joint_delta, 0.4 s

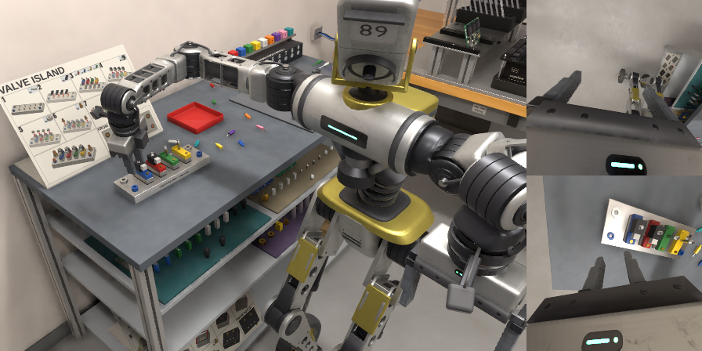R joints 88 82 -85 106 -95 104 82, 356 -450 130, -14 -17 -98, -84 -51 21, 35. L joints -15 124 28 95 124 -96 20, 386 383 316, 0 0 -100, 0 -100 0, 110. Torso joints 384. Base. Camera 809 482 805, -57 -58 -59, -72 69 1

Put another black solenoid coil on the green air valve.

R500502500502500499501500 L502499500501500499501500 B428500500
